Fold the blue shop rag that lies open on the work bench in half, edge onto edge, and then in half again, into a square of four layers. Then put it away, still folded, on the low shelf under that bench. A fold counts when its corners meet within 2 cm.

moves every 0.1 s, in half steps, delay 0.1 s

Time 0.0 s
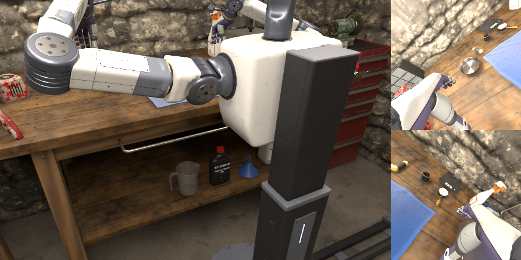C530 R524582587500600500458500591096t515488623i521606624m504606625r487607622l472604602e611567559 L412564491500600500541500409096t515512623i521394624m504394625r487393622l472396602e426545391

hold
B500505500
B500518500
B500532500
B500539500
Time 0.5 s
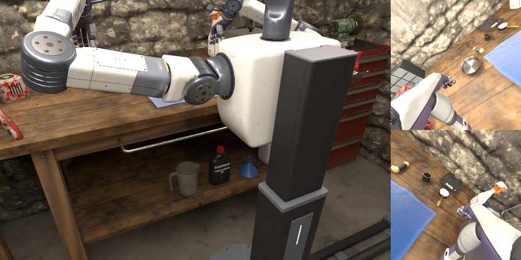C530 R521583586499600500458500591096t515488623i521606624m504606625r487607622l472604602e608567557 L409564489499600499541500409096t515512623i521394624m504394625r487393622l472396602e423545390

B500534500
B500519500
hold
hold
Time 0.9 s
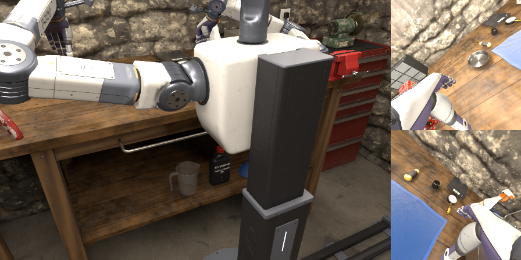C530 R506582579501600500458500591096t515488623i521606624m504606625r487607622l472604602e596567552 L394565483501600500541500409096t515512623i521394624m504394625r487393622l472396602e411545384

hold
hold
hold
hold
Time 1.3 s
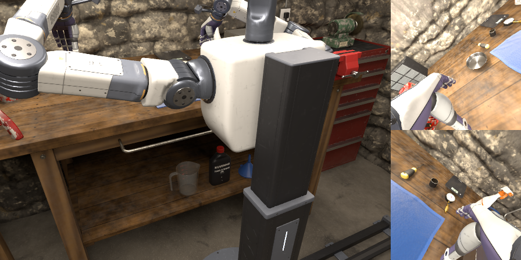C530 R510582581500600500458500591096t515488623i521606624m504606625r487607622l472604602e597567552 L398564484499600500541500409096t515512623i521394624m504394625r487393622l472396602e411545385

hold
hold
hold
hold
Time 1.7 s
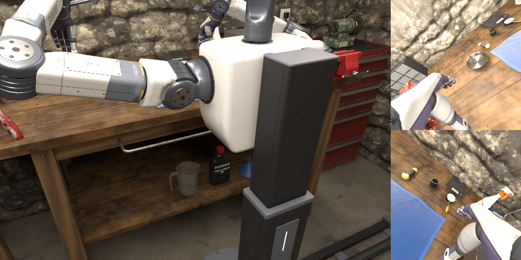C530 R510583581500600500458500591096t515488623i521606624m504606625r487607622l472604602e596567552 L398564484499600500541500409096t515512623i521394624m504394625r487393622l472396602e411545385

hold
R498502499498500501500
R499504496495500503500
R495508491491500506500
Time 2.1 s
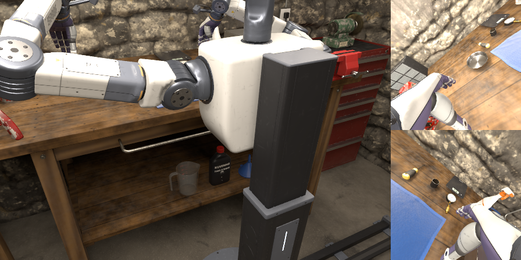C530 R509583580500600499458501591096t515488623i521606624m504606625r487607622l472604602e596567552 L397564484500600500541500409096t515512623i521394624m504394625r487393622l472396602e411545385

R492510486486500510500
R489512480481500513500e508508500
R486514477477500516500e514508498
R484514471472500520500e514512498
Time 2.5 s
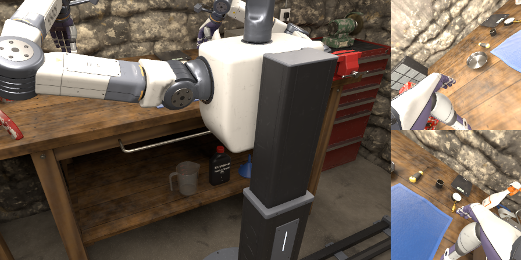C530 R507585577492599488458507590096t515488623i521606624m504606625r487607622l472604602e597569552 L397564484500600500541500409096t515512623i521394624m504394625r487393622l472396602e411545385

R483512467466502521500e508522498
R482510463461504525500e510526497
R478506458456504528500e514526496
R480500456452504529500e517526495
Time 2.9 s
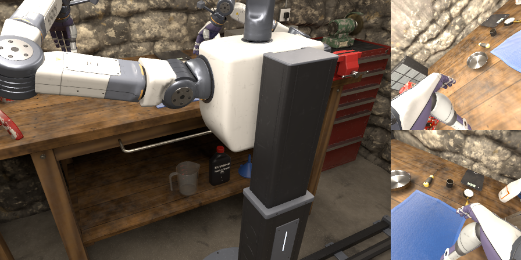C530 R503587568476590464457523587096t515488623i521606624m504606625r487607622l472604602e599573551 L397564484500600500541500409096t515512623i521394624m504394625r487393622l472396602e411545385

R482488455446508531500e519524495
R484480455440510532500e523524494
R486470456435512534500e523530492
R488458464431512535500e522534490
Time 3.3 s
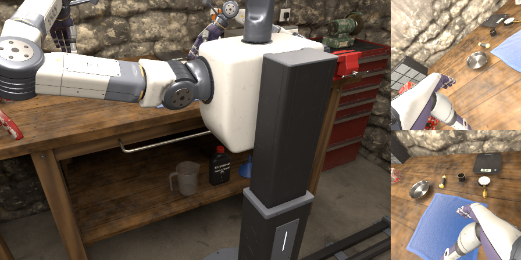C530 R498583558455562436454546576096t515488623i521606624m504606625r487607622l472604602e603578550 L397564484500600500541500409096t515512623i521394624m504394625r487393622l472396602e411545385

R490446472424514535500e522532490
R490434480420518534500e522528490
R489420490414520533500e520524490
R487410506407522533500e514520492
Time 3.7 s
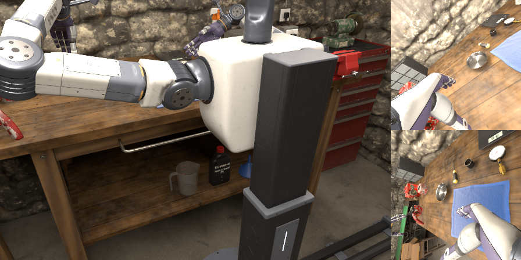C530 R495569552437507423447569550096t515488623i521606624m504606625r487607622l472604602e608584548 L397564484500600500541500409096t515512623i521394624m504394625r487393622l472396602e411545385

R483406523397524534500e511516493
R481408544388524530500e505508497
R480416565381524526500e502500499
R484434587373524521500e498500501
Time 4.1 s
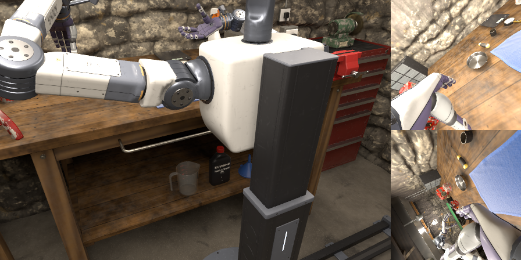C530 R491547559432442455435576502096t515488623i521606624m504606625r487607622l472604602e610587547 L397564484500600500541500409096t515512623i521394624m504394625r487393622l472396602e411545385

R488458603370524518500e498500501
R493482607368522517500e498500501
R495500597374518515500e499490502
R496508580382516515500
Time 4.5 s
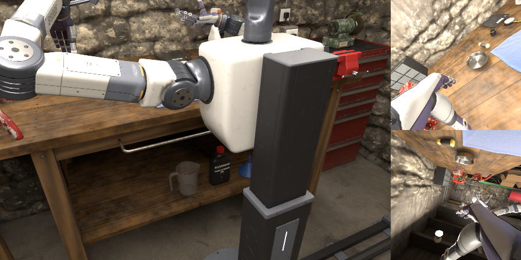C530 R489538583440427533423544454096t515488623i521606624m504606625r487607622l472604602e610587547 L397564484500600500541500409096t515512623i521394624m504394625r487393622l472396602e411545385

R498508554393516512500
R502506537402518512500
R509506533406522513500
R516512535409524516500e498452507
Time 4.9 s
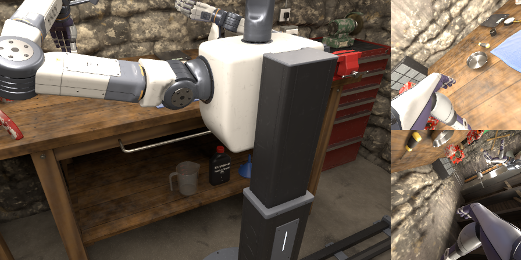C530 R490541597453468582414496449096t515488623i521606624m504606625r487607622l472604602e610580548 L397564484500600500541500409096t515512623i521394624m504394625r487393622l472396602e411545385

R522518537411528517500e493452506
R529526538413534517500e491454505 Le500498500
R533530531416538518500e489456505
R538534519422540517500e492458502 Le500502500
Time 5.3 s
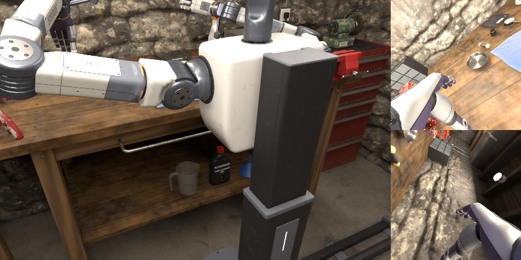C530 R496548605473521594409461483096t515488623i521606624m504606625r487607622l472604602e608571550 L397564484500600499541500409096t515512623i521394624m504394625r487393622l472396602e411545385

R541532508428540517500e492456500
R543532499432542516500e494460500
R545528490438544515500e494464500
R543528482443544513500e489462499
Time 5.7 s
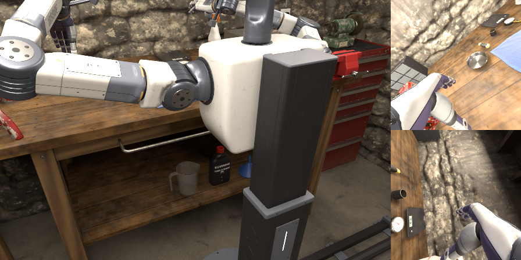C530 R505556605493565576417454532096t515488623i521606624m504606625r487607622l472604602e607563550 L397564484499600500541500409096t515512623i521394624m504394625r487393622l472396602e411545385

R540534479447544510500e489470499
R532536479449544510500e478478502
R514550484447544512500e467500507
R492570492447538512500e449524511
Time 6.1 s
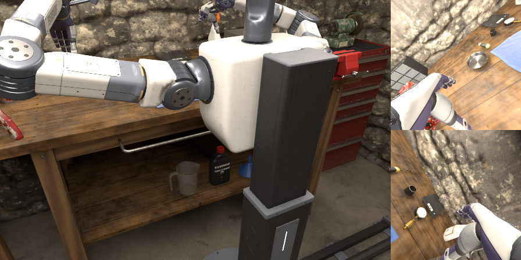C530 R513565600506589546437468571096t515488623i521606624m504606625r487607622l472604602e605557550 L397564484500600500541500409096t515512623i521394624m504394625r487393622l472396602e411545385

R475580498453528510500e445542513
R468576502463518510500e453550510
R471568501471514508500e459550509
R477560498477512506500e464544503
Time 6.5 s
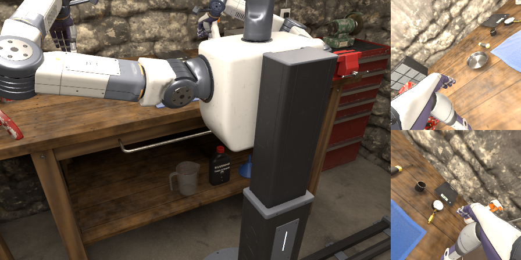C530 R508580598505599515454489588096t515488623i521606624m504606625r487607622l472604602e595564552 L397564484499600499541500409096t515512623i521394624m504394625r487393622l472396602e411545385

R480552495480508503500e473534501
R482540496485506504500e475528500
R487532499486506504500
R491526498490504503500
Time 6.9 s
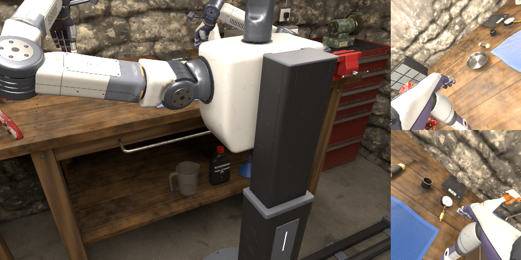C530 R504591597502600501460500592096t515488623i521606624m504606625r487607622l472604602e588572552 L397564484500600500541500409096t515512623i521394624m504394625r487393622l472396602e411545385

R496514499494502502500
R498506499498502501500
hold
hold
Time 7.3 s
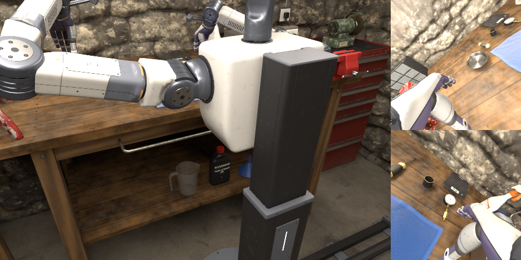C530 R503594596501600497462503592096t515488623i521606624m504606625r487607622l472604602e587574552 L397564484500600500541500409096t515512623i521394624m504394625r487393622l472396602e411545385

hold
Le497508503
Le488528509
Le482540517
Le482540519
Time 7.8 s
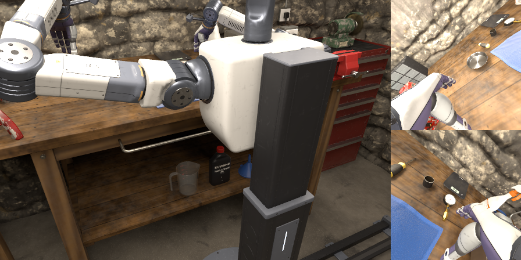C530 R503594596501600497462503592096t515488623i521606624m504606625r487607622l472604602e587574552 L397564484499600500541500409096t515512623i521394624m504394625r487393622l472396602e410547385

Le486534516
Le490524511
Le492518510
Le494516508
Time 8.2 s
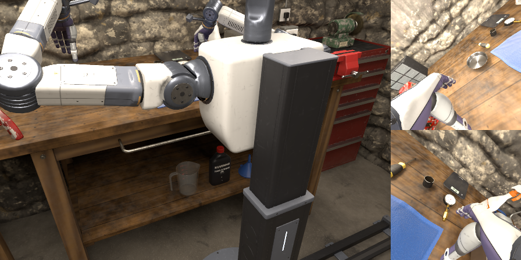C530 R503594596501600497462503592096t515488623i521606624m504606625r487607622l472604602e587574552 L397564484500600500542500409096t515512623i521394624m504394625r487393622l472396602e407555389

Le494514510
hold
Le496510507
hold
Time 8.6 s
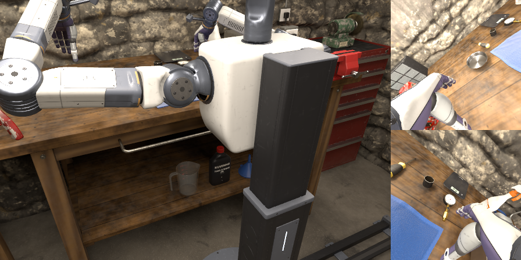C530 R503594596501600497462503592096t515488623i521606624m504606625r487607622l472604602e587574552 L397564484500600499542500409096t515512623i521394624m504394625r487393622l472396602e406557390

Le496512507
hold
Le496510507
hold
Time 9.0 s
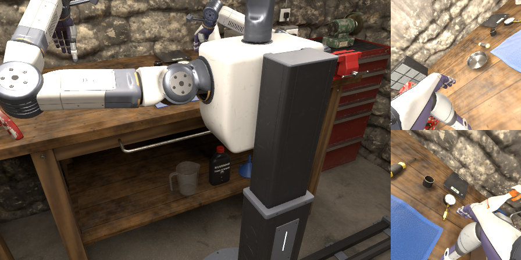C530 R503594596501600497462503592096t515488623i521606624m504606625r487607622l472604602e587574552 L397565484500600499542500409096t515512623i521394624m504394625r487393622l472396602e405559392

hold
Le497506503
hold
Le495508505
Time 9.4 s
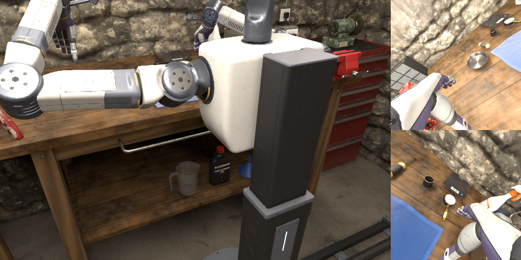C530 R503594596501600497462503592096t515488623i521606624m504606625r487607622l472604602e587574552 L397564484499600500542500409096t515512623i521394624m504394625r487393622l472396602e405560393

hold
Le495508505
hold
hold
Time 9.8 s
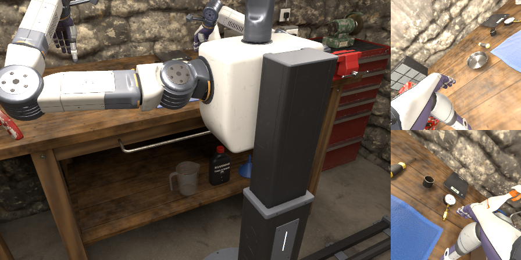C530 R503594596501600497462503592096t515488623i521606624m504606625r487607622l472604602e587574552 L397564484499600500542500409096t515512623i521394624m504394625r487393622l472396602e404562393

hold
hold
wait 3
L497502497
L497502495500498500500
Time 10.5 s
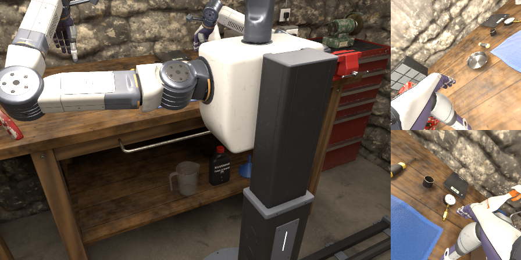C530 R503594596501600497462503592096t515488623i521606624m504606625r487607622l472604602e587574552 L397564484500600500542500409096t515512623i521394624m504394625r487393622l472396602e404562394

L495502491500496500500
L494502491498496501500
L493504489498496501500
L493504489500496500500
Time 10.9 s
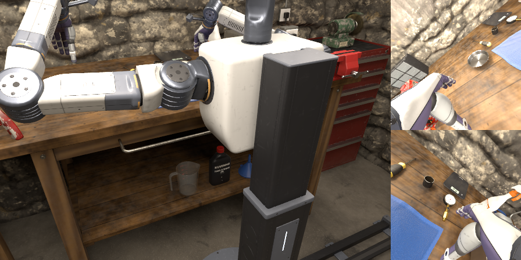C530 R503594596501600497462503592096t515488623i521606624m504606625r487607622l472604602e587574552 L396565482499600499544499410096t515512623i521394624m504394625r487393622l472396602e404563393

L490504486499494498500
L490506486498494499500
L490508486498494499500
L492510486
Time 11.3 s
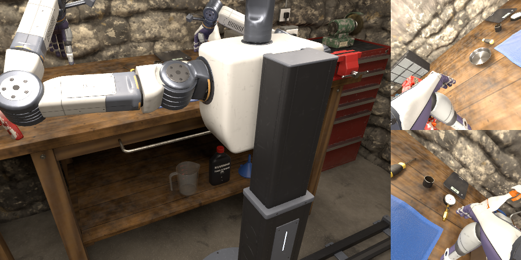C530 R503594596501600497462503592096t515488623i521606624m504606625r487607622l472604602e587574552 L394566479500600498547498412096t515512623i521394624m504394625r487393622l472396602e405564391

L491510484499494498500
L492512486499494498500
L492514486499494496500
L493516488499494496500e503510489
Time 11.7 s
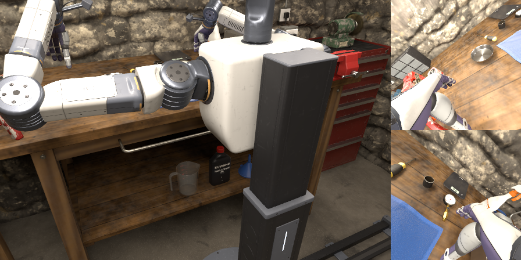C530 R503594596501600497462503592096t515488623i521606624m504606625r487607622l472604602e587574552 L392568476502600498551497414096t515512623i521394624m504394625r487393622l472396602e406566389

L493516489499494496500e504510491
L496516493499496496500e504510493
L498518494499498496500
L499520498499498496500
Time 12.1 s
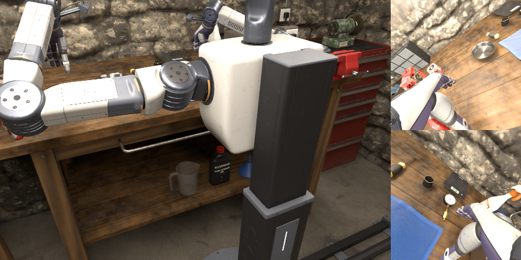C530 R503594596501600497462503592096t515488623i521606624m504606625r487607622l472604602e587574552 L391572474505600497554495416096t515512623i521394624m504394625r487393622l472396602e407568387

L502520501498498494500
L503520505
L506518509499500496500
L509518512499502496500
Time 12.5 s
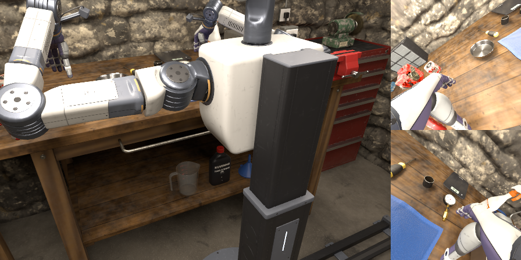C530 R503594596501600497462503592096t515488623i521606624m504606625r487607622l472604602e586574552 L392576475508600496554492416096t515512623i521394624m504394625r487393622l472396602e407569386

L512516515499504496500
L513514519499504496500e496496507
L516512523499504496500e497494511
L517510524499506498500e495490512
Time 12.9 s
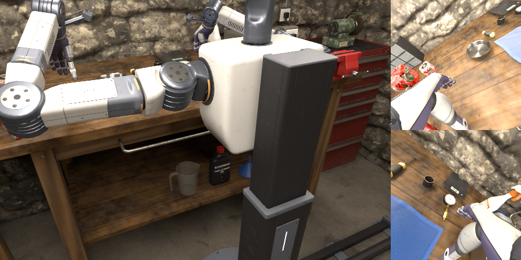C530 R503594596501600497462503592096t515488623i521606624m504606625r487607622l472604602e586574552 L395579478511599495552490415096t515512623i521394624m504394625r487393622l472396602e407568387

L519508526498508501500e494486516
L520504528498508501500e493484520
L521502532498506501500
L518502537500506500500
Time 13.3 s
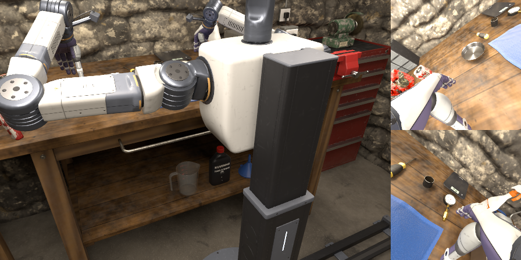C530 R503594596501600497462503592096t515488623i521606624m504606625r487607622l472604602e587574552 L399580483511599493547489413096t515512623i521394624m504394625r487393622l472396602e405566390

L516500545501506498500
L514496552503506497500e496464530
L513494557505504497500
L513488557506504498500
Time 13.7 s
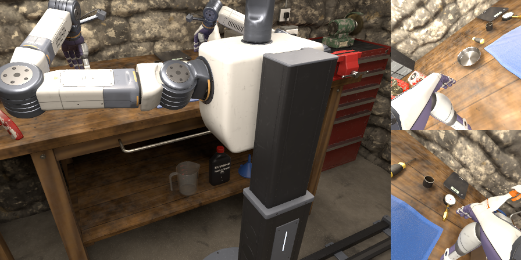C530 R503594597501600497462503592096t515488623i521606624m504606625r487607622l472604602e587574552 L402580493512599494543489411096t515512623i521394624m504394625r487393622l472396602e403561396

L517490556504504499500
L516486554502504501500
L515484550503504503500
L515482548503504503500
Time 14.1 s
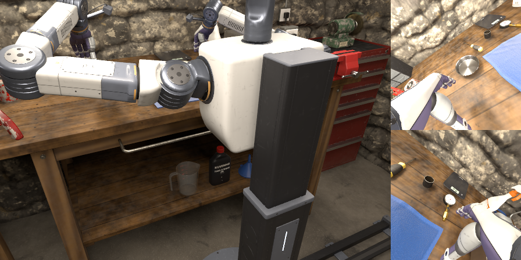C530 R503594596501600497462503592096t515488623i521606624m504606625r487607622l472604602e587574552 L405578505512599496541491409096t515512623i521394624m504394625r487393622l472396602e402553405

L513482542501504504500
L514480538502504506500
L513480534502502506500
L512480530502500506500
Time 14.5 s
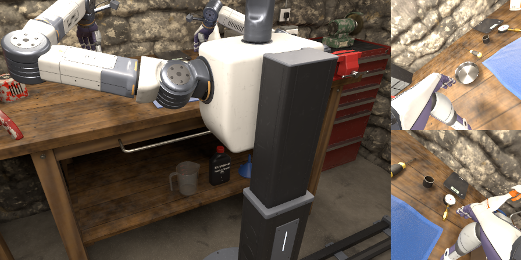C530 R503594596501600497462503592096t515488623i521606624m504606625r487607622l472604602e587574552 L408574514508600497538494408096t515512623i521394624m504394625r487393622l472396602e402547413

L509482527500500506500
L508484523500502506500
L507486519500502506500
L504488515501500504500
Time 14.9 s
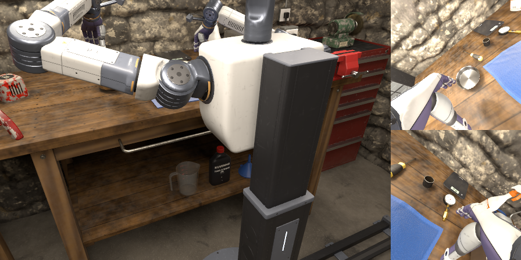C530 R503594596501600497462503592096t515488623i521606624m504606625r487607622l472604602e587574552 L410570519504600496538495408096t515512623i521394624m504394625r487393622l472396602e403543418

L503490512501500504500
L502494508
L501496504501500502500
hold
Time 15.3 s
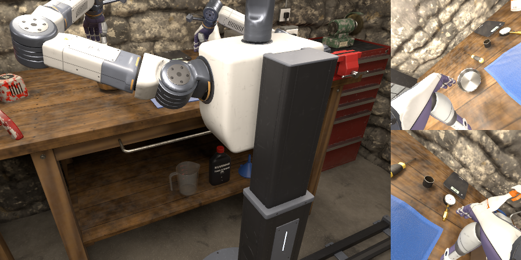C530 R503594596501600497462503592096t515488623i521606624m504606625r487607622l472604602e587574552 L410568521502600497538496408096t515512623i521394624m504394625r487393622l472396602e404541421

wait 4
L502500501
hold
hold
hold
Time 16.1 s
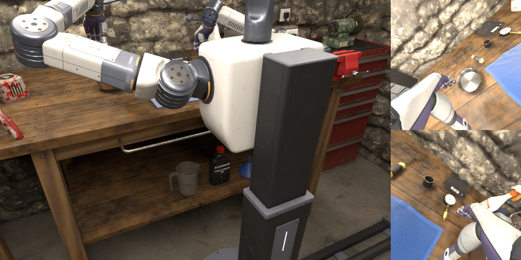C530 R503594596501600497462503592096t515488623i521606624m504606625r487607622l472604602e587574552 L411568521501600497538497408096t515512623i521394624m504394625r487393622l472396602e404540421

hold
L498500499
L495498495500498500500
L487496489501496502500
L481496484501494504500e502496483
L475494478499494504500e503494479
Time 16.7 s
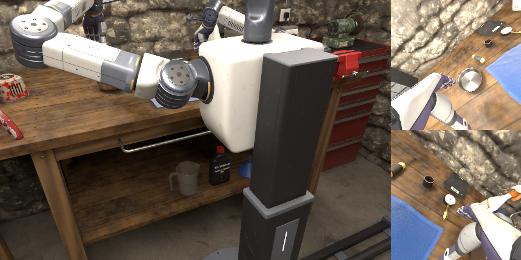C530 R503594597501600497462503592096t515488623i521606624m504606625r487607622l472604602e587574552 L409568520501600497539497408096t515512623i521394624m504394625r487393622l472396602e404540420

L470492473499492504500e503494474
L465492468501490504500e502496470
L461492463501488504500e503498466
L458492457501488504500e504500462
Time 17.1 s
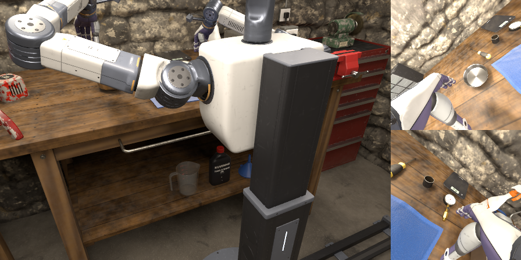C530 R503594596501600497462503592096t515488623i521606624m504606625r487607622l472604602e587574552 L403566515498600497545498410096t515512623i521394624m504394625r487393622l472396602e405539415

L457494454499488504500e504504460
L456496450501486502500e505506455
L455498446501486502500e505510455
L456502443501486502500e505516455
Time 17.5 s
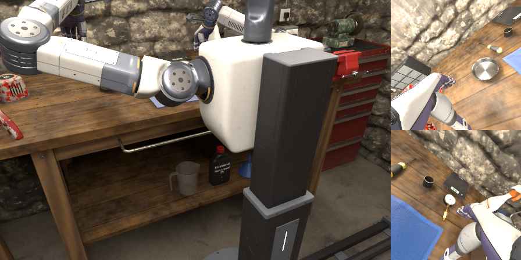C530 R503594596501600497462503592096t515488623i521606624m504606625r487607622l472604602e587574552 L394565506496600497553500415096t515512623i521394624m504394625r487393622l472396602e406540406

L458508443500486500500e505520455
L460512444501486498500e505522457
L463518448501486496500e504530460
L468522451501488496500e501536467
